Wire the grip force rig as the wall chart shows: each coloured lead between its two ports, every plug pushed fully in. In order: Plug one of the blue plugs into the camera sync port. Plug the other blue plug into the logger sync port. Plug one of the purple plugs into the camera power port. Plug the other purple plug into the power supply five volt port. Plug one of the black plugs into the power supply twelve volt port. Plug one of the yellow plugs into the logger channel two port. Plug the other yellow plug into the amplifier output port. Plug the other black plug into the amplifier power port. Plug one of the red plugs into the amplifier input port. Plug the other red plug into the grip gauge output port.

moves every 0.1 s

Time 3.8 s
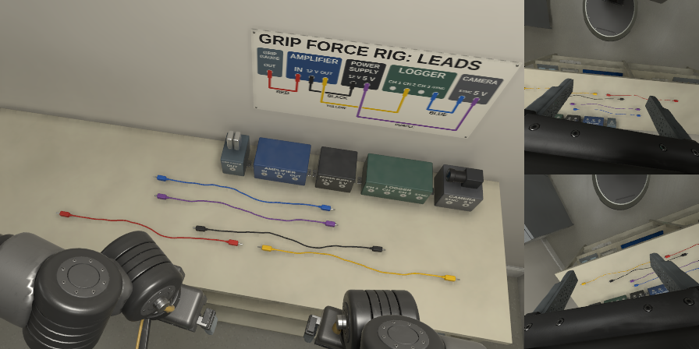C561 R534684274500600500406500533110e590617252 L468675287500600500406500533110e402599301

L500499500 B500500422
B500500426
B500500434
R500500500 B500500443
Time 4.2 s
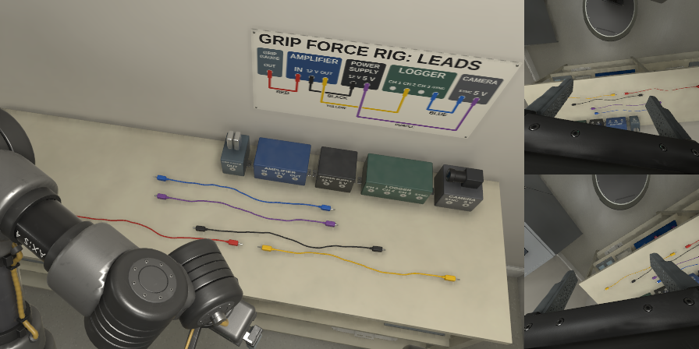C561 R547684259500600500414500552110e596617224 L485674285500600500414500552110e423599312

B500500456
L498500500 B500500470
B500500486
R498499502 L497500501 B506500496
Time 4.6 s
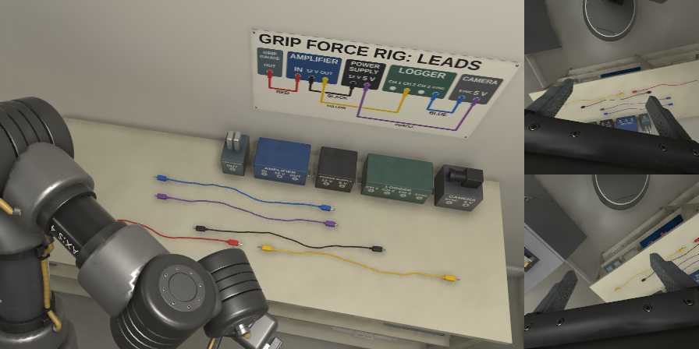C561 R550684252500600500419500558110e598617212 L490674283500600500418500558110e433599315

B519500501
R500500503 B535500501
L504502506 B549500501
B557500500
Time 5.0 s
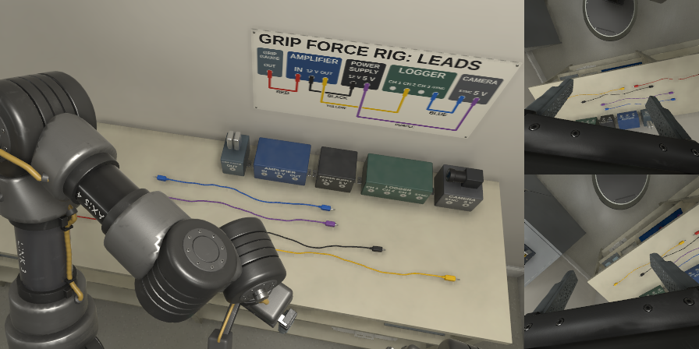C561 R558684264500600501418500558110e604617222 L498674295501600500418500558110e440599325

B561500500
B557500500
B549500501
B536500500
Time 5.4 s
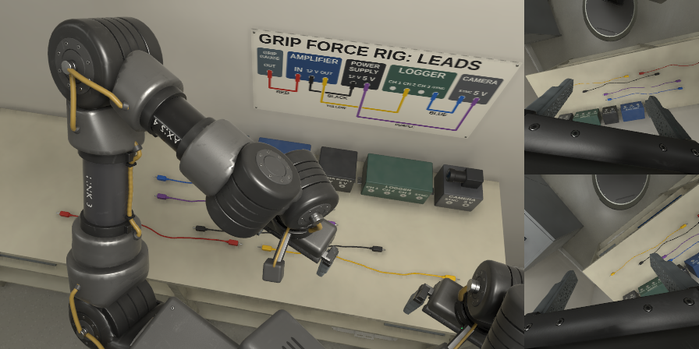C561 R572685284500600500418500558110e618617241 L512675315500600499418500558110e453599344

B522500500
B507500504
B501500515
B499500531
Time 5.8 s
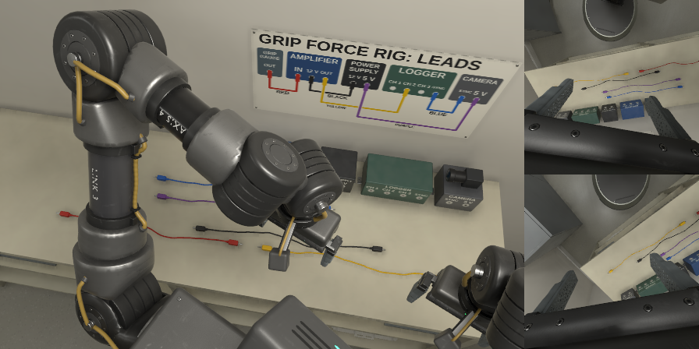C561 R572684288500600500417500556110e621617248 L512674317500600500417500556110e455599348

R497499500 B500500547
B499500561
R499501505 L499501505 B500500570
B500500573
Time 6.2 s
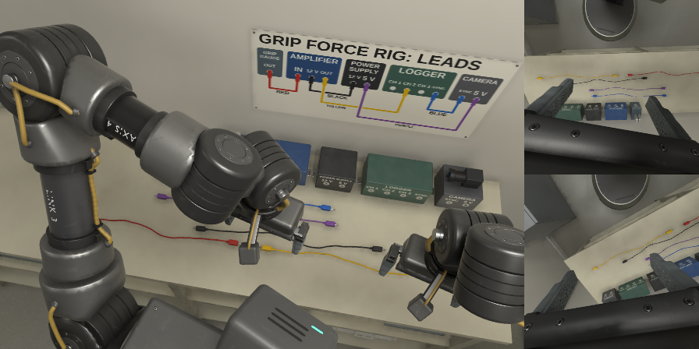C561 R563684303500600500409500540110e618617269 L498675321500600500408500540110e438599341

B500500574
R499499498 L499499497 B500500569
B500500561
B500500550
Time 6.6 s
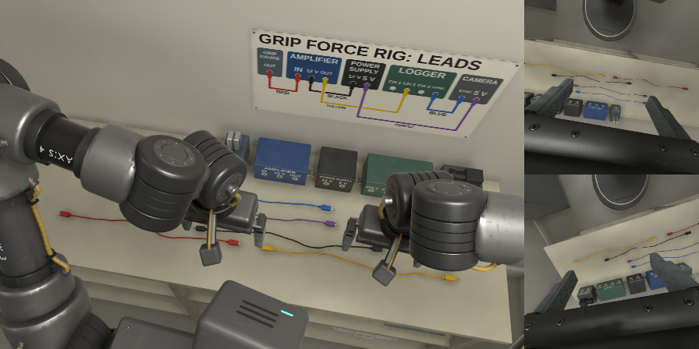C561 R549684315500600500403500522110e610617294 L482674320500600500403500522110e419599330

B500500533
R502500499 L502500500 B500500516
hold
R503500498
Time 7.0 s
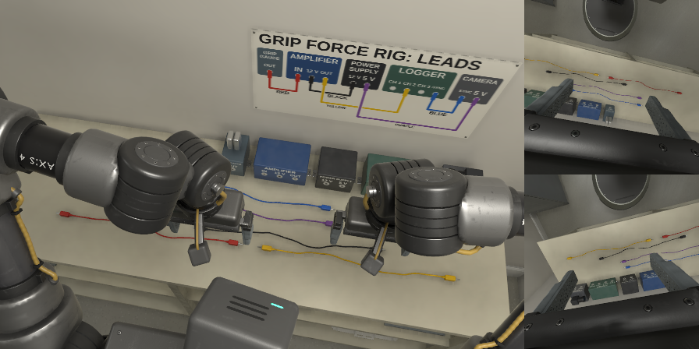C561 R546684318500600500402500518110e606617302 L479674320500600500402500518110e414599325

hold
L500500500
hold
hold
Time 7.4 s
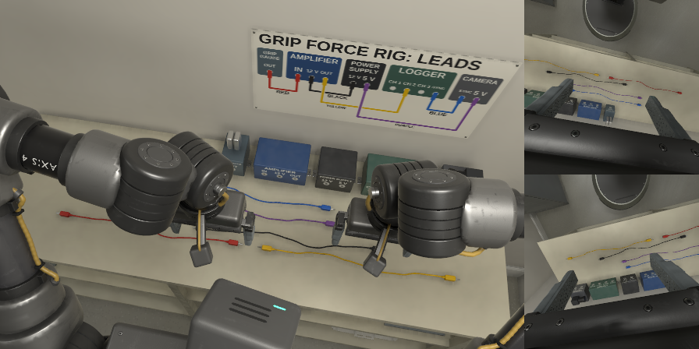C561 R546684318500600500402500518110e606617301 L479674320500600500402500518110e414599325

hold
hold
hold
R500500500
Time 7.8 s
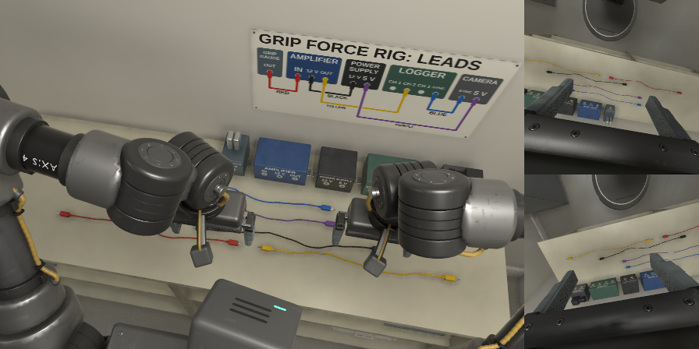C561 R546684318500600500402500518110e606617301 L479674320500600500402500518110e414599325

R497501502501501501500
R494503505501503502500
R492505508502504503500e501509508
R489506510503506505500
